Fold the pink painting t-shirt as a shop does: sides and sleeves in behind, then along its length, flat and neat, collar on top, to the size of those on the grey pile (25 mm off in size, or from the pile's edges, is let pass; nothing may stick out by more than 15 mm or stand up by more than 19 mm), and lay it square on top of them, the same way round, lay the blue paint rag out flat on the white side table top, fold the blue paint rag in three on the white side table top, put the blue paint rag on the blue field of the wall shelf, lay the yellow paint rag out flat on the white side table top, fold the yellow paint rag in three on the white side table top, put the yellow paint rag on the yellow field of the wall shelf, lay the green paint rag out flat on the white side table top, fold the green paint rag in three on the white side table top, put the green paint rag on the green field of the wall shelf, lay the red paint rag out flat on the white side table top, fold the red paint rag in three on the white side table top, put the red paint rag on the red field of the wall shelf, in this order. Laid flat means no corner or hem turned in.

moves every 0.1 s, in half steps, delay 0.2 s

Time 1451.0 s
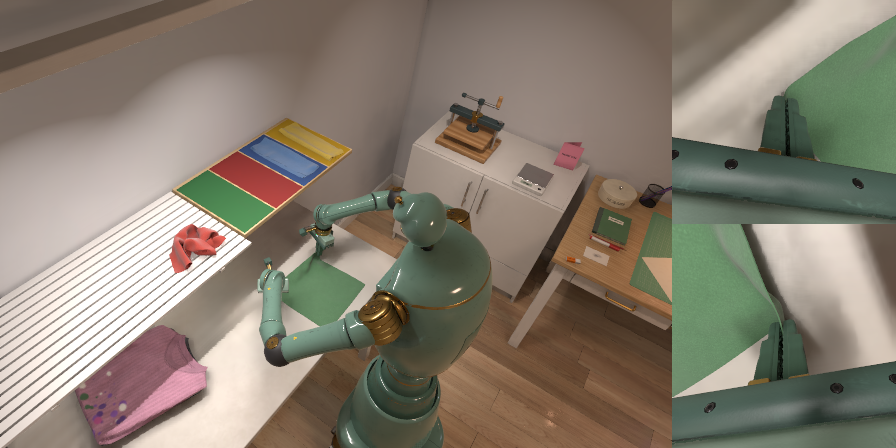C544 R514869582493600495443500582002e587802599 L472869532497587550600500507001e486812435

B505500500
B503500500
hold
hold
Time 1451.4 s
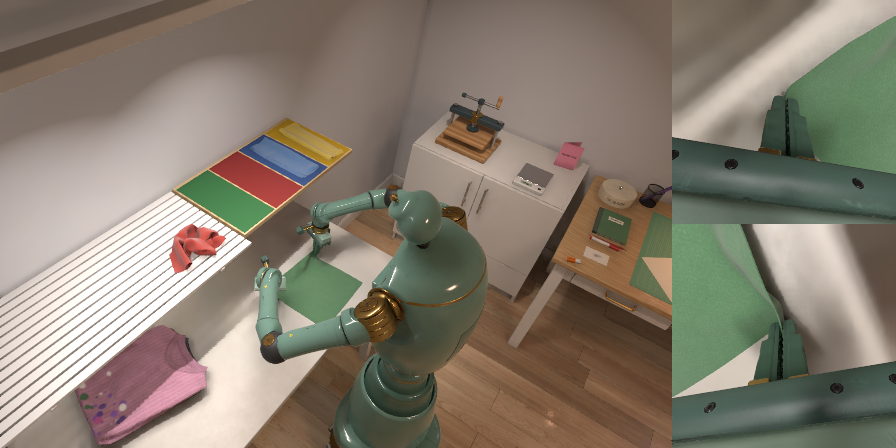C544 R512869584493600495443500582002e585802600 L470869534497587550600500507001e484812436

R493510504 L498506501
R486522508 L493514504
R486528508 L492522505
R489524509501500502514 L493522504500500500514
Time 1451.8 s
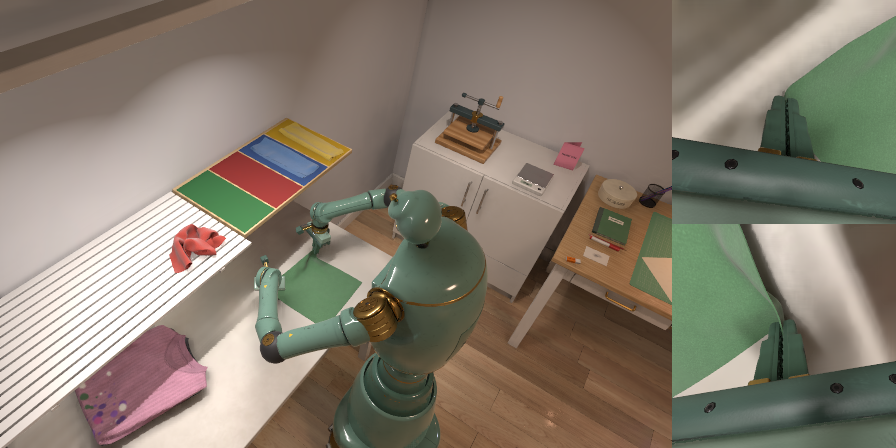C544 R511870584493600495443500582002e584802600 L469869534496587550600500507001e484812437

R489516512501500502512 L491518501500500500513
R486510516500500500520 L486512500500500500507
R482506521 L480508498
R481502526 L476504496
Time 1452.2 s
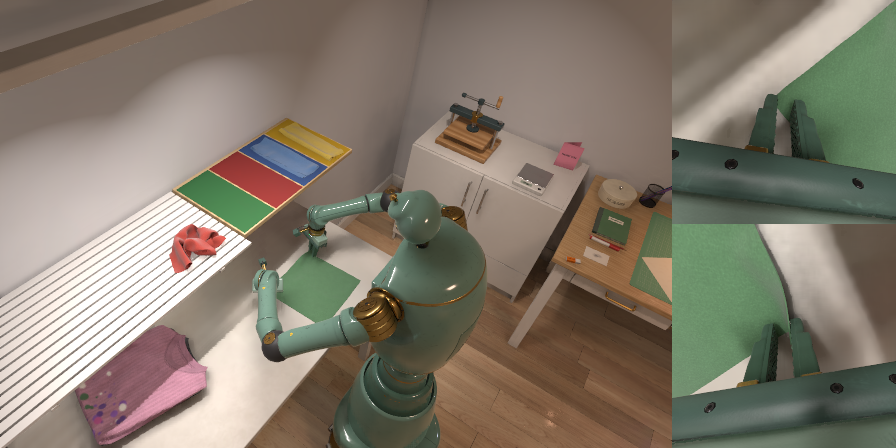C544 R508876587493600495443500582015e581805596 L467874535497587549600500506014e485814439

R477500528 L472502496
R476496529501500502511 L471498499500500500511
R482476521 L481478500
R494456509501502502522 L494458499498498501522
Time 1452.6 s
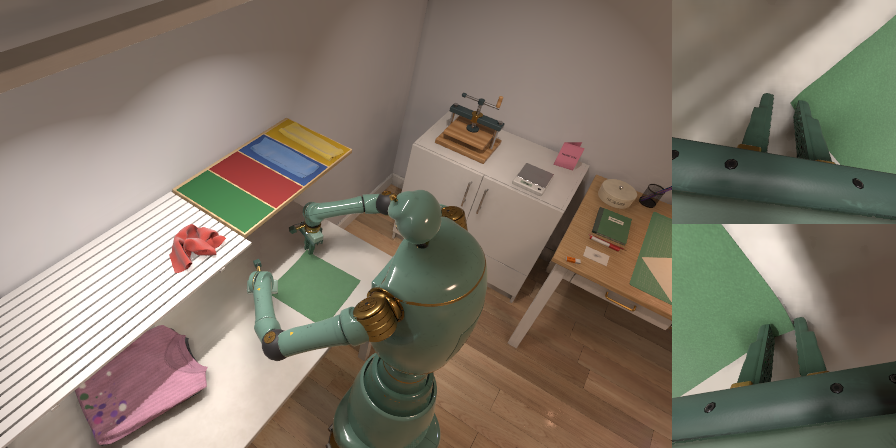C544 R503877592494600495443501582033e576805593 L461875535497587549600500506033e485813441

R511458498501512502500 L507460493488496500500
R526472493500524500500 L519474488477496498500
R530478491500528500500 L523478488474496495500
R528478492498528501500 L522478486472494496500
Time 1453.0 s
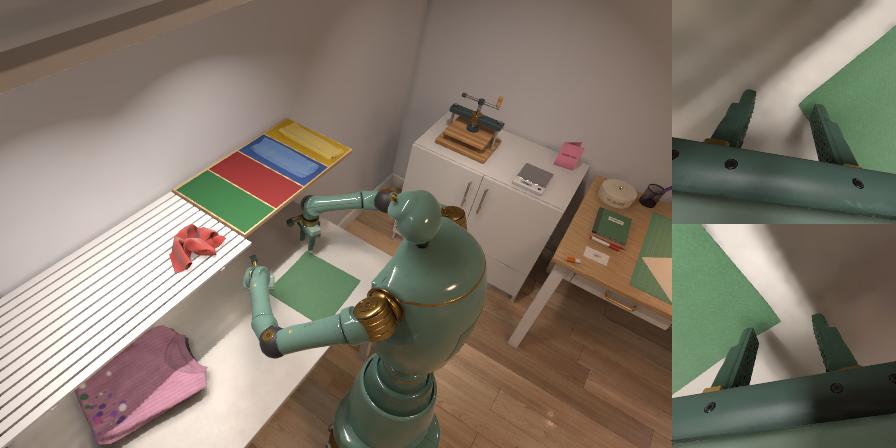C544 R502870594492600496446500584055e577802595 L460869534496589546600500508055e483810440

R528478492498528501500 L523480483472494496500
R532478492498530501500 L524478482472494496500
R534478493498528501500 L522478482472494496500
R529480494500526500500 L520480483473496498500
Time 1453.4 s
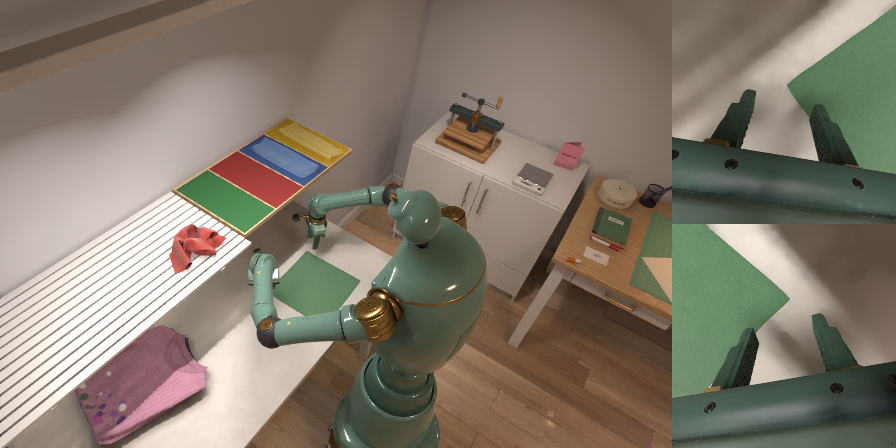C544 R508865592491600497465500594055e585800601 L465865531497596528599499512055e481805446

R517488497500516500500 L514488489483498499500
hold
hold
hold
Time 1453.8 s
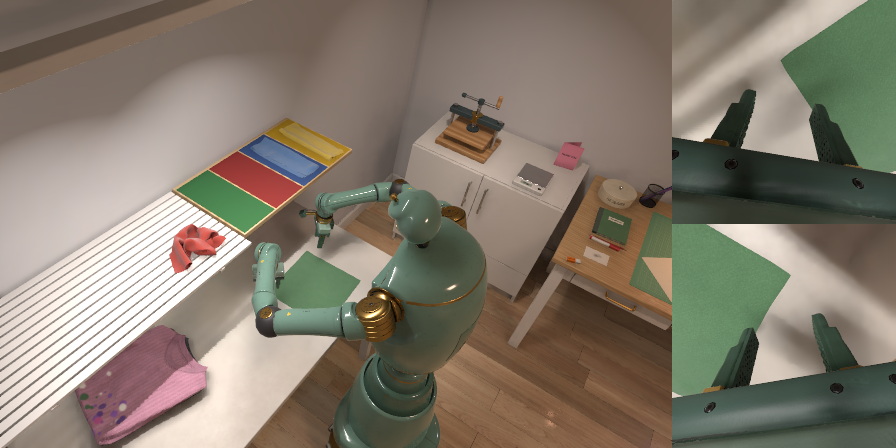C544 R514861591489599499483499599055e590798605 L469861528498599511599500515055e479800451

hold
R502498499
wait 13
R485520495499500498500 L500520514496498498503
R470542490499498494503 L500542526493496497500
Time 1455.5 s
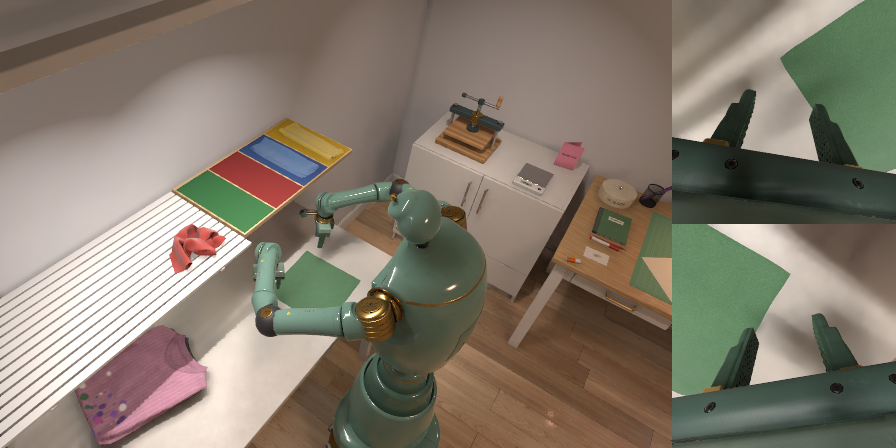C544 R514861591490599498483500599055e590798605 L469861528498599510599500515055e480800451

R465554489499498494500 L500552531493496497497
R468554490500498496496 L501552528495496496500
R473554491500498496500 L501554525496496498500
R479550492499498498500 L500550519497498499500
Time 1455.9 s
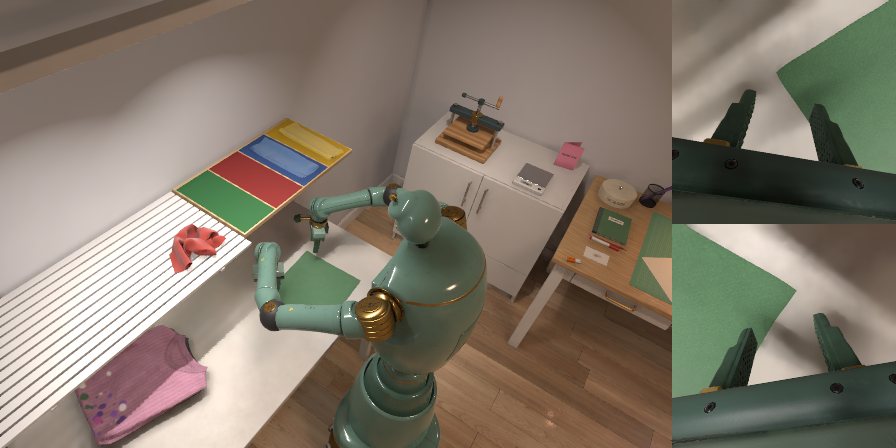C544 R509869589493600497482502598058e583801600 L469868533500600506599498517053e482803459

R488532496 L500532512
L500510504
hold
R500504500
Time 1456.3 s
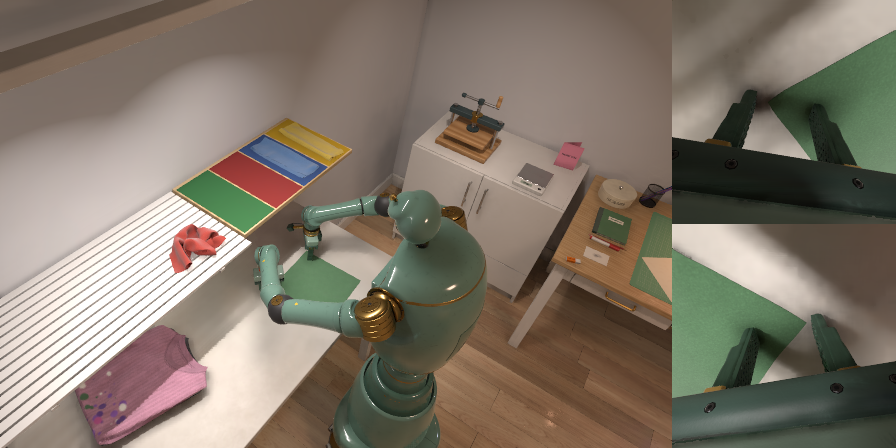C544 R504879588495600496481503598054e577806592 L469878537502600504598497519053e487807467

hold
hold
R501504497500500500493 L502504503500500500493
R501506497499498498487 L505506504501500502487
R501506494 L508506505
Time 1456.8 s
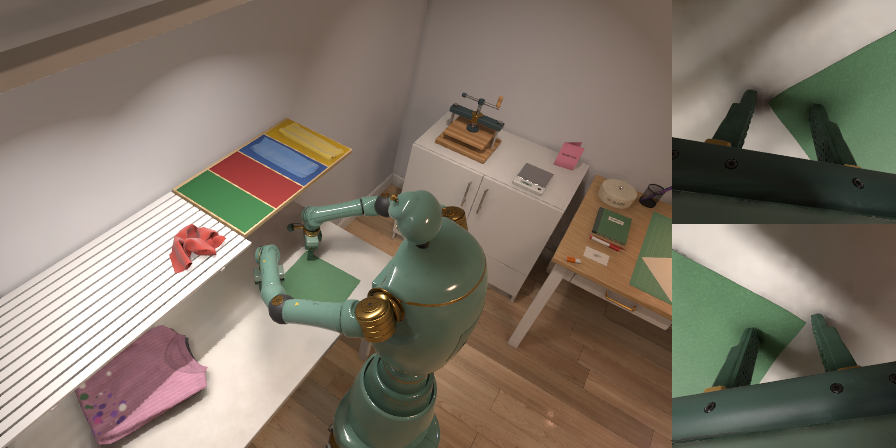C544 R504879588495600497481502598049e577806593 L469878537502600504598498519047e487807467

R501506494500500500492 L508506502500500500492
R503504493 L510506501
R503504493500500500494 L510506501500500500494
R502504492 L510506501
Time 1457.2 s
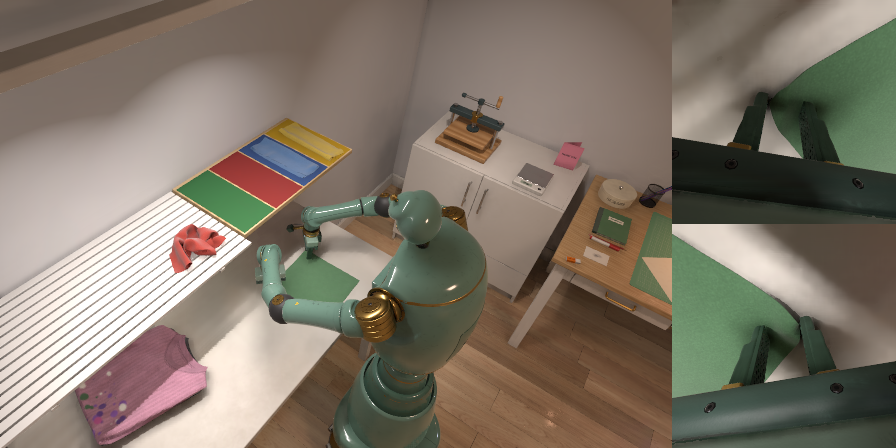C544 R504879587495600496480503598032e577806592 L470878538501600504598498519032e487807468

R502504492500500500494 L508508502500500500494
R504506491 L510508501
R505506492500500500494 L510508501500500500494
R505506492 L510508501
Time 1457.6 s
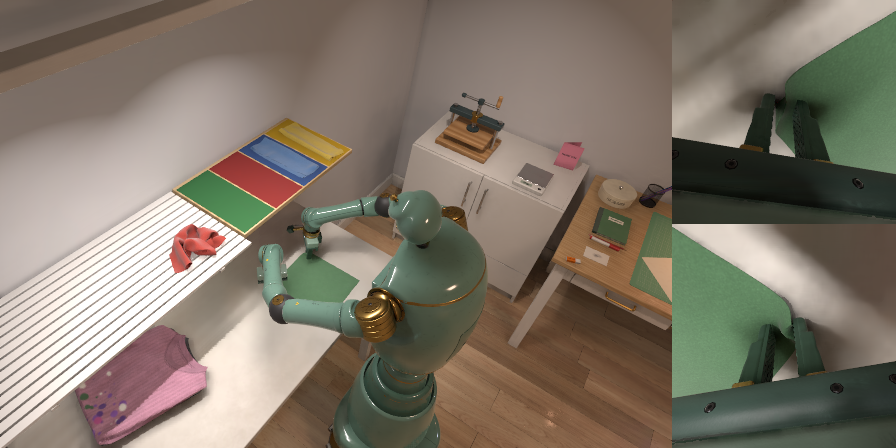C544 R505879585495600496480503598020e577806592 L471878538501600504598498519020e487807468

R503506493500500500494 L509508499500500500494
R503506493 L509508499
R503506493500500500495 L507508500500500500495
R504504495 L506506499
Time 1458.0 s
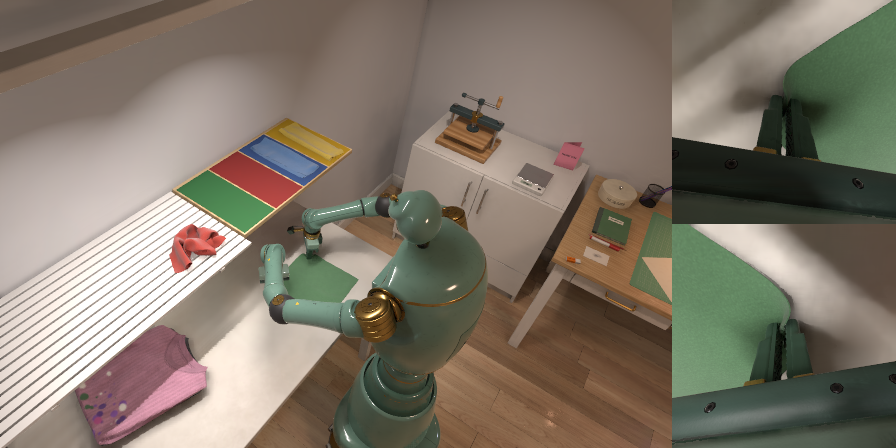C544 R505878584495600496480503598006e577806593 L473878538501600504598498519006e487808467

R503502498 L503504498
R503492501 L502494496
R503482501 L502484496
R501484502 L501484497
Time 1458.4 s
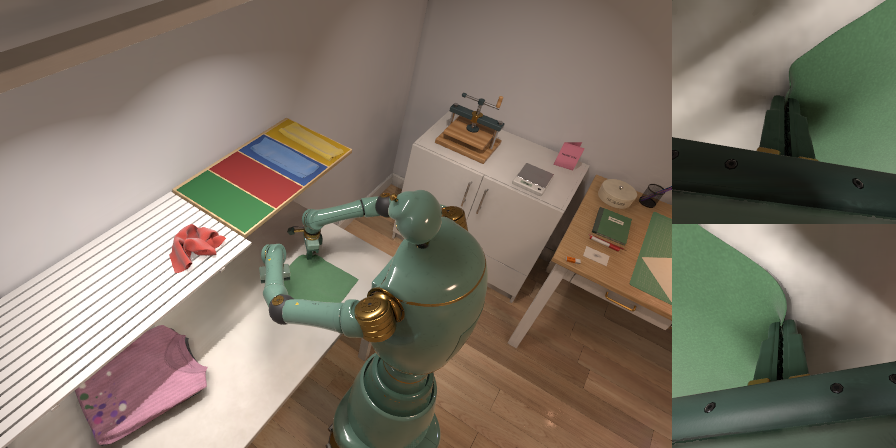C544 R505878583495600496480503598002e578806593 L474877538501600504598498519002e487808467

R502492499
hold
hold
hold
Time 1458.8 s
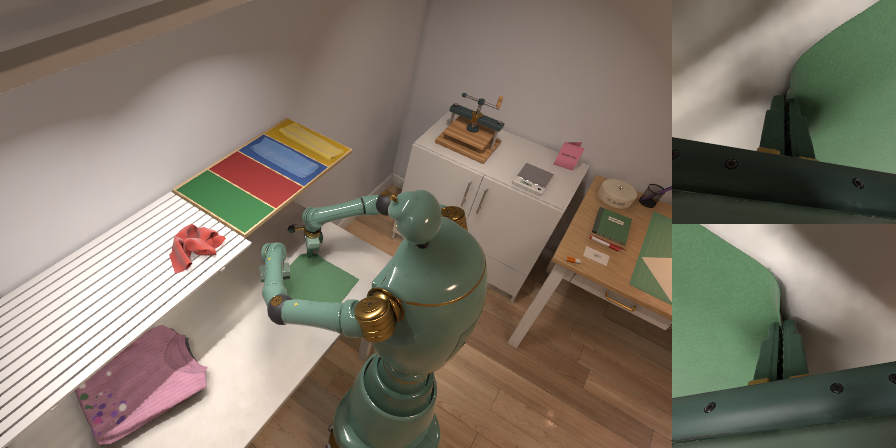C544 R505876583495600496480503598002e578805594 L474876538501600504598498519002e487807466

hold
R503492498500486500500e498490504 L505492497500514500500
R507486493500472500500 L508484495500528500500
R512482493500468500500 L509482492500532500500
R514484492500468500500 L514484492500532500500
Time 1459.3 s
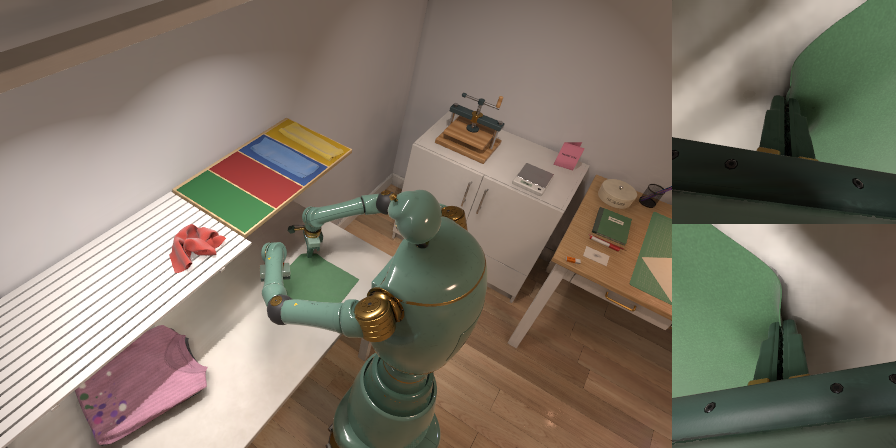C544 R506875583495600496473503596002e578804594 L475874538502600504599498512002e486806466

R514484492500468500500 L515484490500532500500
R514484489501468497500 L517484489500532500500
R516486488501468497500 L519486488500532500500
R519488488500470500500 L518488487497532499500
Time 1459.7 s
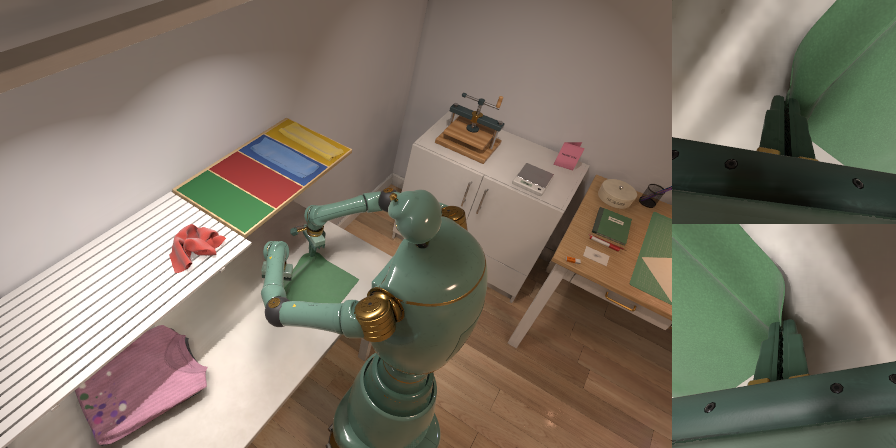C544 R508871581496600495450503587002e580803597 L477871536502600504599498487002e485805463

R519490488500468500500 L519490486497532499500
R519492488500468500500 L520494487500532500500
R520494487500468500500 L519496486500532500500
R519496486499468498500 L519498486500532500500
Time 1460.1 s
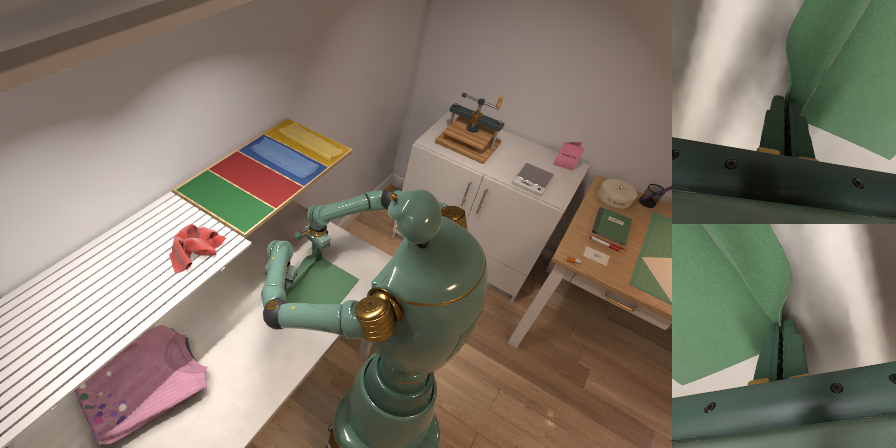C544 R512869579498600495431503572002e582802598 L481868533503600503593498464002e484805461

R520500487499468498500 L522500486500532500500
R519504488500468500500 L520502487500532500500
R520506487500468500500 L519502486499532498500
R520506487500468500500 L519504486499532498500
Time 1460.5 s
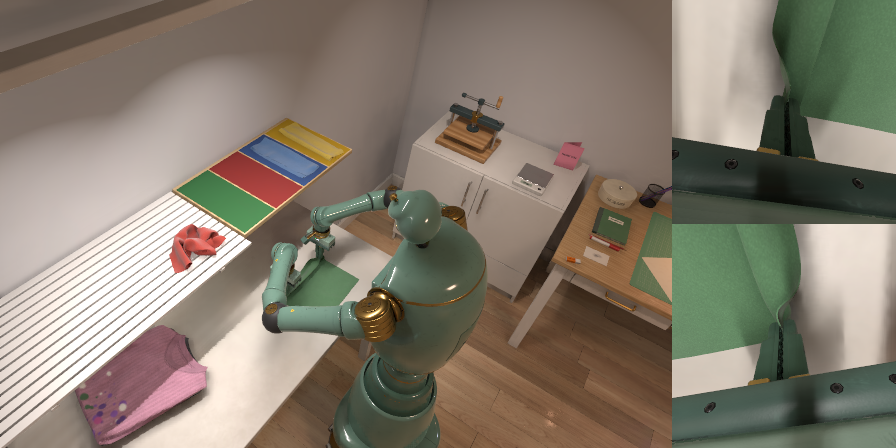C544 R517869576500600494414503551002e585803600 L486868530504600502580498440002e483806457

R519508488500468500500 L520508487500532500500
R517510489499468498500 L519510488500530500500
R517514489499468498500 L517510489500532500500
R515514490500468500500 L515510490500532500500
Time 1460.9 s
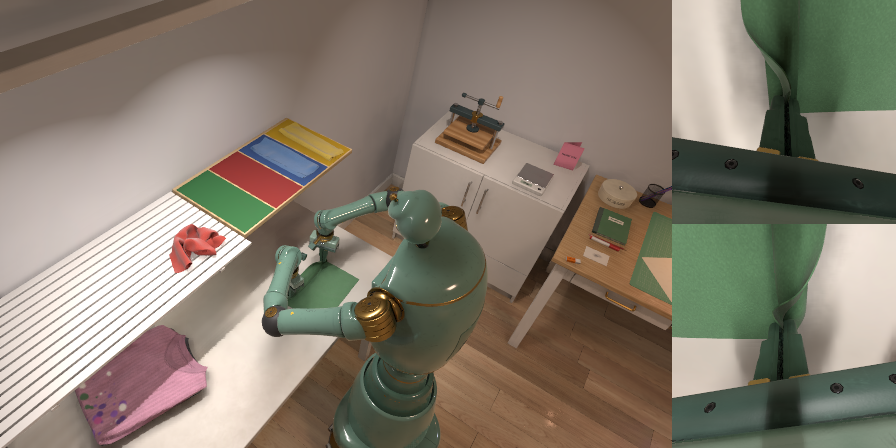C544 R520870574501600494405503531002e587804600 L490870528504600501565498424002e483807456

R515514490500468500500 L515514490500532500500
R514516492500468500500 L513516490500532500500
R512518493500468500500 L511516491500532500500
R510514494500472500500 L510514494500530500500
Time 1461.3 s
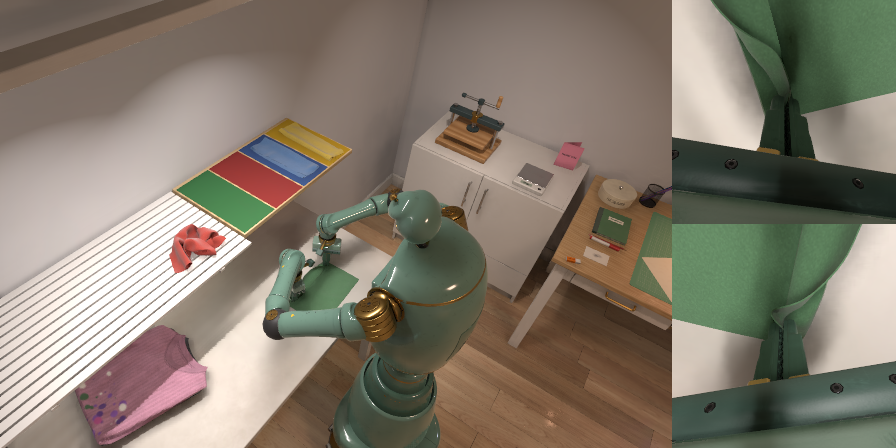C544 R524874571503600494400504504002e588807600 L493873525504600500542498409002e484810454

R508510497500482500500 L507510496500518500500
hold
R500500500
hold
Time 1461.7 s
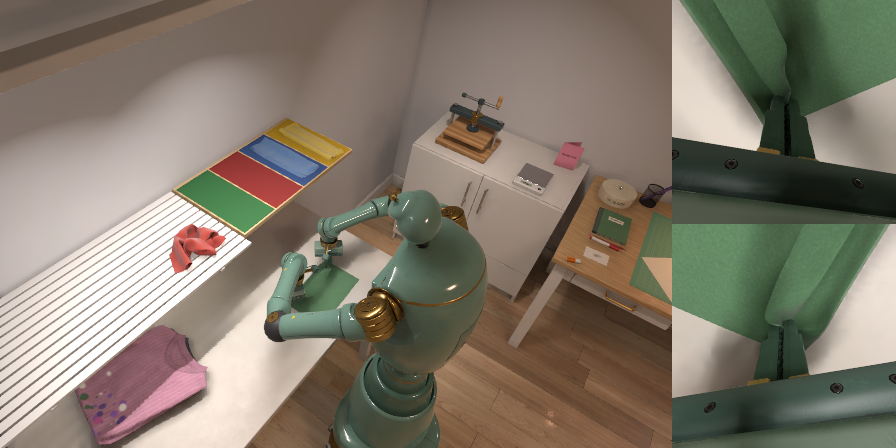C544 R525876571504600495401503490002e589809599 L494875525505600499529498404002e485811454

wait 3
L502498499
hold
R507500500500500500515 L503500493500500500514
R517500504500500500511 L504504483500500500511
R526500505500500500505 L506504472500502500511
R532502506 L508504467
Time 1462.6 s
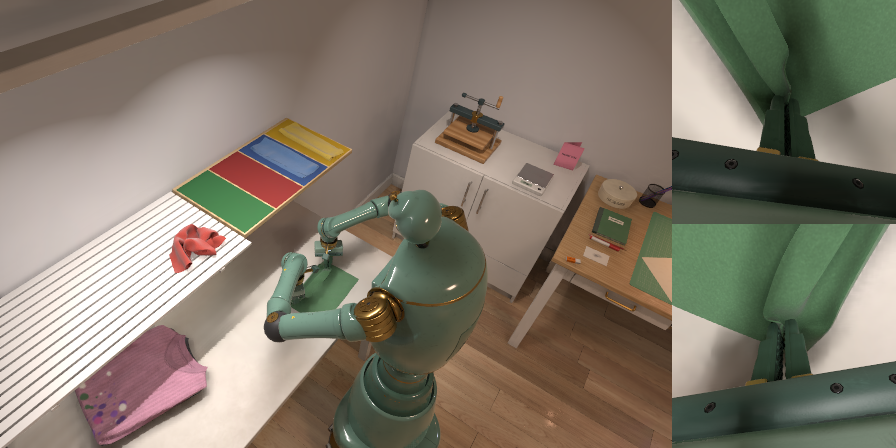C544 R525876571504600495401504491017e589808600 L494875524504600499529498404011e485811453

R538502507 L509504461
R540500508 L510502459
R534486505500500500511 L508488467498500501511
R520462502 L504464481
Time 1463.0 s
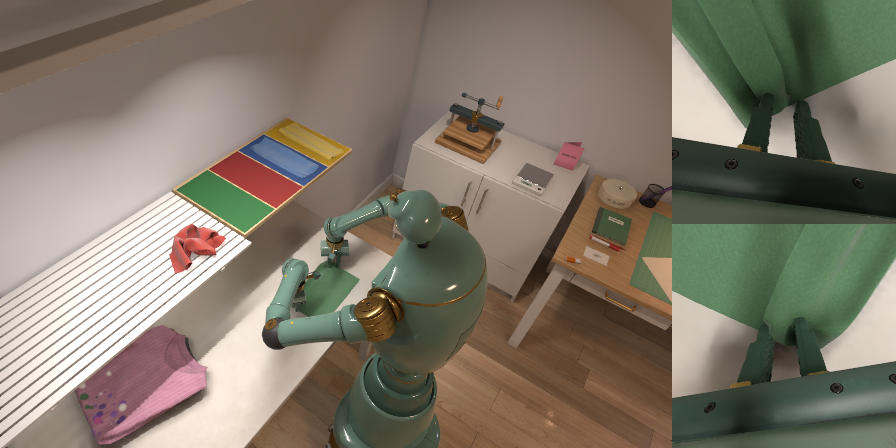C544 R532877572504600495400503491022e595808603 L496876517504600499528498404022e484811447

R516454492501498502521 L514456489500502500521
R527466476504494502500 L536466487501506502500
R538478460505492504500 L552476482502508503500
R541478456503490505500 L558478480502508503500
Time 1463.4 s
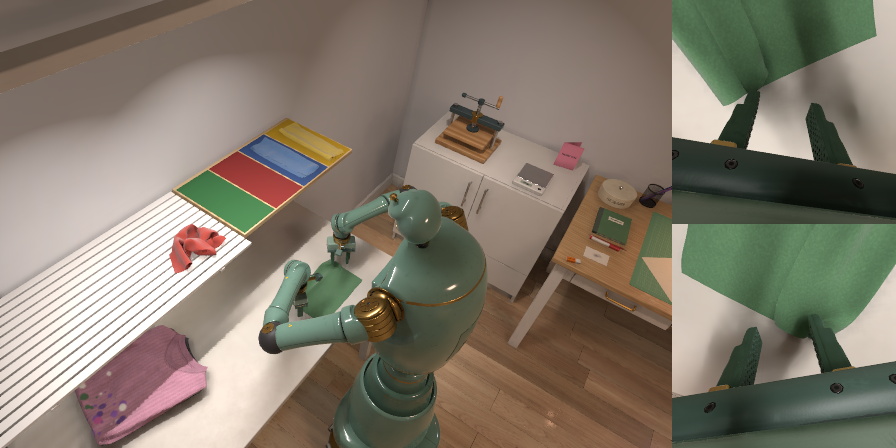C544 R537871572503600495401502490054e600805606 L498871512504600499528498404054e482808442

R539478457503490505500 L557480481502510503500
R539482457505492504500 L555480482502510503500
R531486467504494502500 L543484485502508503500
R516494483 L522492493
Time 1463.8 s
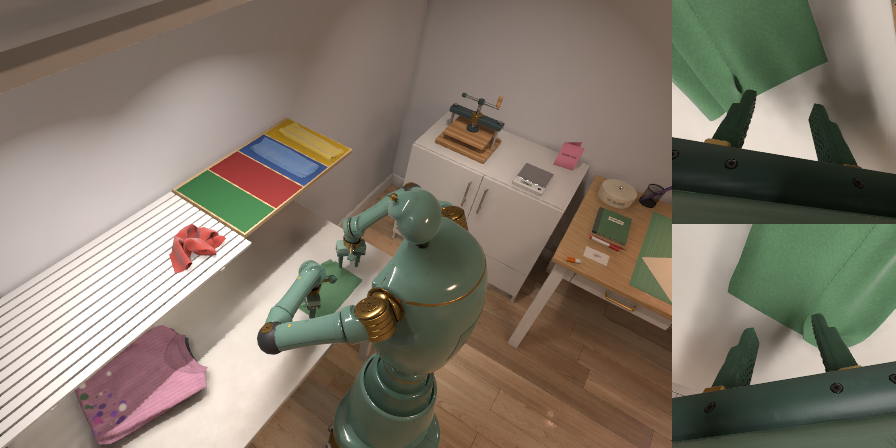C544 R546866563499600499401499483054e603803608 L510866508501600501522501402054e482807441

hold
R500500500
hold
hold
